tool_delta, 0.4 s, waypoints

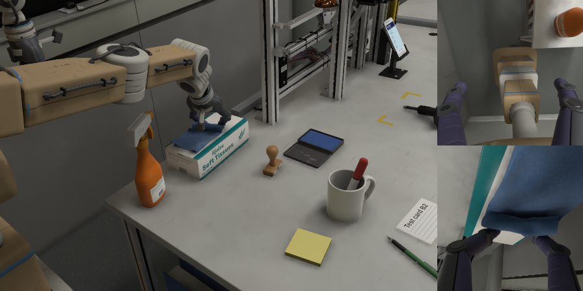R -71 605 1029, 9 85 52, -98 -2 20, 29, tips 0 -22 146, 0 23 147. L -444 418 880, 0 100 0, 75 0 -66, 126, tips 0 75 146, 0 -74 147. Camera 693, -5 55 83, 100 9 0

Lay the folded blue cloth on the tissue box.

R486485509514488519502t500499501i500499500 L501500500
